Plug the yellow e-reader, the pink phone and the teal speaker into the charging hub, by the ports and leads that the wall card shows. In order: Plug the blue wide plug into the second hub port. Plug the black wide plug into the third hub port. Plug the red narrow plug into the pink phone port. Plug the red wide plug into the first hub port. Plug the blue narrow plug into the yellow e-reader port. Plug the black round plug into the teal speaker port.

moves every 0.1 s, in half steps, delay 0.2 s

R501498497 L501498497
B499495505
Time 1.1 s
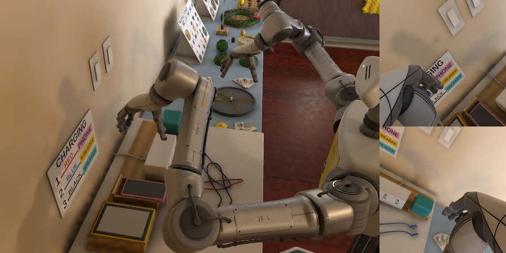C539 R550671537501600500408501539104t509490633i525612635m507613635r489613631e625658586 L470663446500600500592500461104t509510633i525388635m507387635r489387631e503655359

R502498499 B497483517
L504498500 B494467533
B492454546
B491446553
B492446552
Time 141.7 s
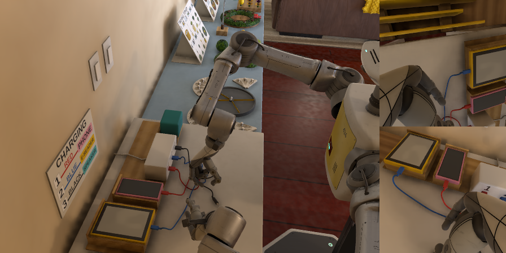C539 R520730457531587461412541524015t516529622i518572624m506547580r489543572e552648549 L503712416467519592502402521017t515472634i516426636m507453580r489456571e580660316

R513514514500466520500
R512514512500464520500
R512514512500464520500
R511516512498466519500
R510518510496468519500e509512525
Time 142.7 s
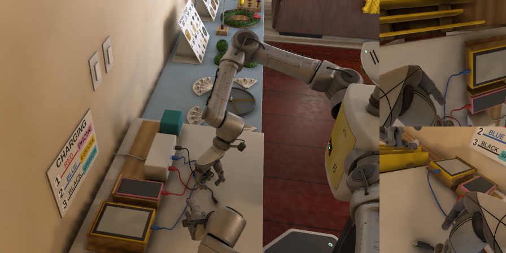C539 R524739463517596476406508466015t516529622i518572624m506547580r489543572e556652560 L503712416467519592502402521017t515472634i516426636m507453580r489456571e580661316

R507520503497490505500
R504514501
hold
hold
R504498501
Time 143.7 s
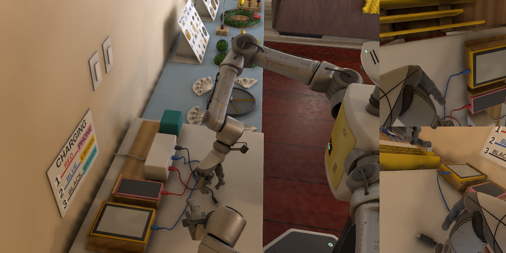C539 R525744462514596475411501455015t516529622i518572624m506547580r489543572e556657563 L503712417467519592502402521017t515472634i516426636m507453580r489456571e580661316

R511524486
R508524490
R505522495
R504516499
R502510502
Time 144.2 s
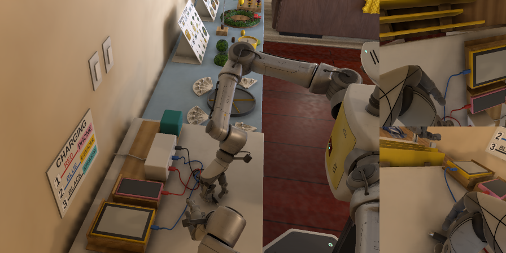C539 R527751458514596475410502456015t516529622i518572624m506547580r489543572e554664559 L503712416467519592502402521017t515472634i516426636m507453580r489456571e580661316

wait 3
Rt501503500i500497500
Rt501504500i500496500
hold
Rt501504501i500496501
Rt501504501i500496501
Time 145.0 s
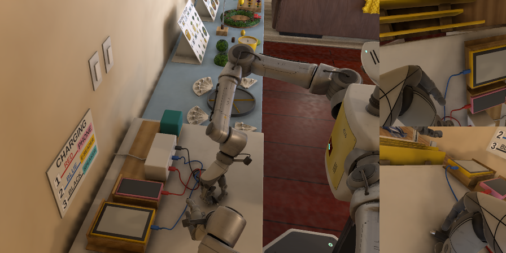C539 R527752457514596475410501456012t517531622i518570623m506547580r489543572e554666559 L503712416467519592502402521017t515472634i516426636m507453580r489456571e580661316

Ri500496501
Rt501505500i500495500
R504500501t501505500i500495500
Rt501505500
Rt500501500i500499500
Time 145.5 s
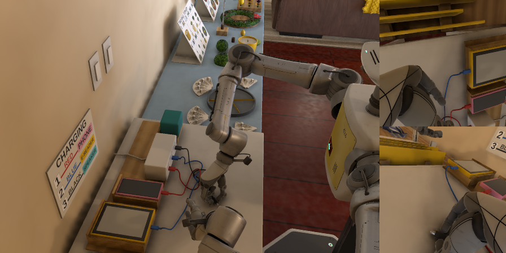C539 R527752457514596475410501456004t517537622i519565624m506547580r489543572e554666559 L503712416467519592502402521017t515472634i516426636m507453580r489456571e580661316

Rt501508497i502491496m500500499r500500498
R503500504t502517492i504483490m501500497r500500497
R505490503t503524488i505477486m501500496r500500497
R505474507t502520490i501481488r500500497
R507462513498506498500t502515494i497486493m500500497r500500497
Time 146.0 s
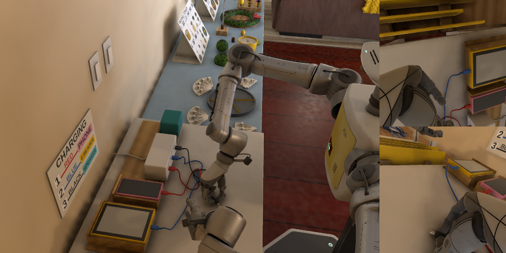C539 R527752457514596475410501456000t518541622i522562623m507547578r489543570e554666559 L503712416467519592502402521017t515472634i516426636m507453580r489456571e580661316

R510456520495516493500t501510497i500491497m500500497r500500497
R514460528492524489500t501510497i500491496m500500497r500500497
R514464538489530486500m500500497r500501497
R515472548489532484500t502513495i501488493m500500497r500501497
R514478552489534484500t502515494i502486492m500500497r500501497
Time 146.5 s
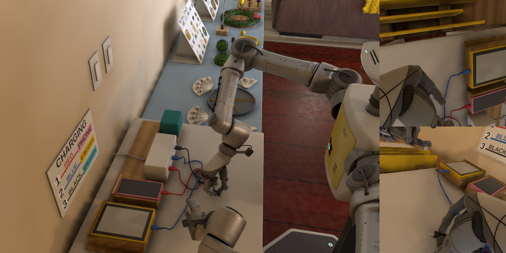C539 R529744461515594470407504464000t518541622i520562624m507547573r489544565e557661564 L503712416467519592502402521017t515472634i516426636m507453580r489456571e580660316

R515482554489534484500t503517492i503484490m500501497
R513486555489534484500t503520491i504482489r500501498
R511490555489534484500t502517492i503484491e535500546
R509492555489534484500t503519491i504482490m500501499r500502499e537500546
R507494558489534484500t502514494i501487493e539500545
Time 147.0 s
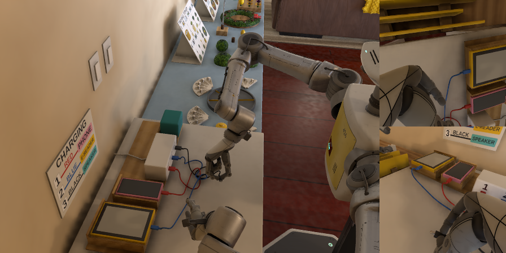C539 R533738473517588456401515493000t518541622i519561623m507548568r489545561e565662578 L503712416467519592502402521017t515472634i516426636m507453580r489456571e580661316

R507496558489534484500t502510496i498491495r500501499e541504545
R505494558489534484500i501491496e540498539
R503496556489532484500
R501494557489532484500
R501496557489534484500
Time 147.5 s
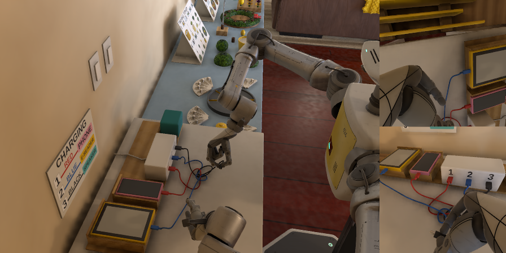C539 R534736486513580442407529520000t518541622i519562623m507549567r489547560e576662589 L503712417467519592502402521017t515472634i516426636m507453580r489456571e580660316

R501496559489534484500
R499496557489534484500
R497498556487534484500 L505496505504502501500
R494500552487534484500 L506496511508504500500
R494500552489534484500 L512496528515506501500
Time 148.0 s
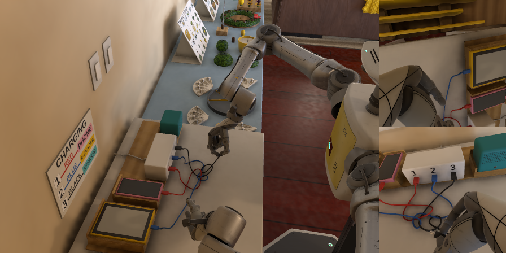C539 R533735500505573431421545542000t518541622i519562623m507549567r489547559e587661598 L503712417467519592502402521017t515472634i516426636m507453580r489456571e580660316

R492498553489534484500 L518498551519506502500
R490500553489534484500 L527504574521508502500
R488502555489534484500 L536506593521508502500
R486504554489532484500t502513495i502488494r500500501e523494512 L540508602518508500500e448542524
R485504550489532484500t502510496i502491495 L545508603518508500500e443540533
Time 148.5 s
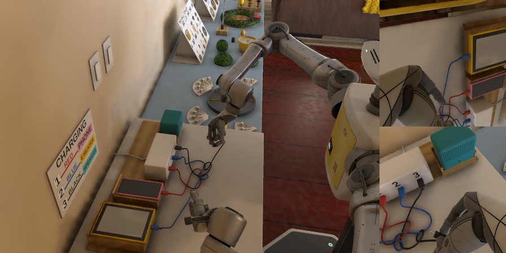C539 R530735513492565424444560557000t518541622i519562623m507549567r489547559e597661604 L507711426471507596504400508017t515472634i516426636m507453580r489456571e578666317

R485504550489534486500t502513495i502489494 L543506604517508503500e440538538
R483502550489534486500t503515494i503486493 L543506604517508503500e435534545
R479502549489534484500t502518492i503484491 L541504604516508501500
R475502548489534484500t503520491i504482490 L536508603516508501500
R474502542489534484500t503522489i502480487 L533510595516506501500
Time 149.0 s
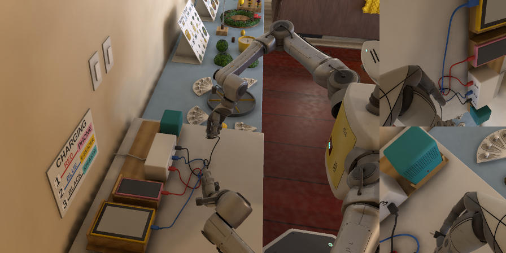C539 R525735526478559422471572563000t518541622i519561623m507549567r489547560e602661606 L517713452478491597505400492017t515472634i516426636m507453580r489456571e564676325

R471504540489534486500t503523488i501479486 L532510590516506501500
R468506537489532486500t504523488i505479487 L527510578515508501500
R468508533491530487500t504523488 L524510569515508501500
R465510527494522491500 L522510553516508501500e486576535
R460514524497512494500 L516508531515506501500e512596518
